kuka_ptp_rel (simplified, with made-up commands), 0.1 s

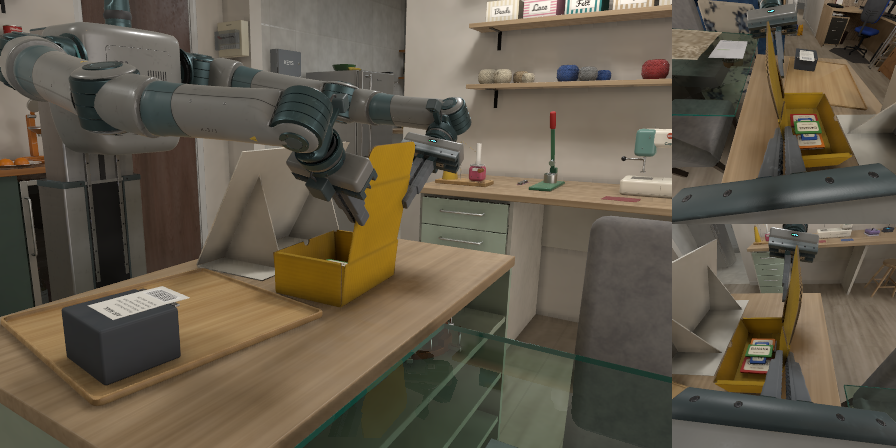R joints 78 18 -75 33 125 -83 -75, 794 -98 168, -10 76 -64, 98 -3 -18, 7. L joints 79 19 -78 34 128 -81 -75, 791 93 168, -10 -77 -63, -98 -2 18, 5. Torso joints 699. Base. Camera 1233 -872 345, -52 83 -21, 85 53 0

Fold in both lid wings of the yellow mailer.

R: GRIP(7.2)
L: GRIP(0.1)
